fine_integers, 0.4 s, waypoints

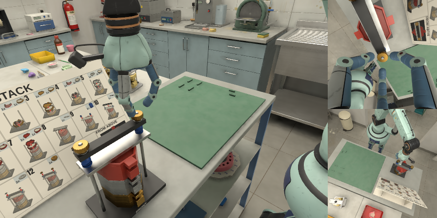R 362 357 252, 1 0 -100, 59 -81 0, 39, tips 0 -28 146, 24 13 147, -23 14 146. Base. Camera 49 588 476, 59 -61 -53, -74 -67 -5
36179,35698,25154,-29879,-9660,-117,3854,0,-2753,14630,2425,1264,14651,-2323,1362,14624,0,0,0

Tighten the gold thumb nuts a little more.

36516,44867,25947,-27156,-15870,-8,3839,0,-2662,14641,2325,1364,14651,-2390,1437,14589,-1,-3,-3
